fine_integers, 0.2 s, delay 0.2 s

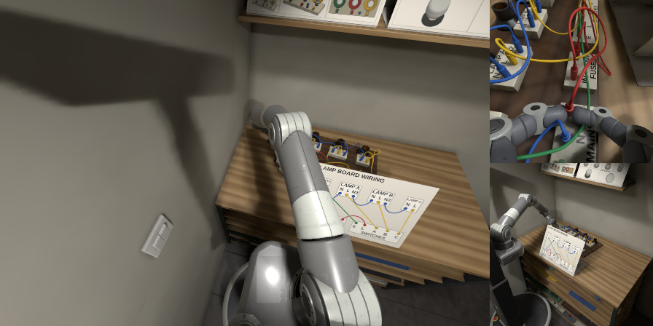R 682 96 61, -2 -73 -68, -100 3 0, 4, tips 0 -18 158, 30 127 155, 0 10 160, -30 126 156. Base. Head 16 55. Camera 9 176 875, 55 16 -82, 27 -96 0
68164,9582,6103,17035,-17548,7423,444,0,-1762,15760,3034,12685,15495,0,1012,16011,-3034,12561,15613,0,0,0,2757,9613

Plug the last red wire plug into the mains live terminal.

68143,9682,6127,17061,-17535,7410,1482,0,-1866,15770,3034,12516,15664,0,1912,15911,-3034,12469,15704,1,0,2,2740,9613
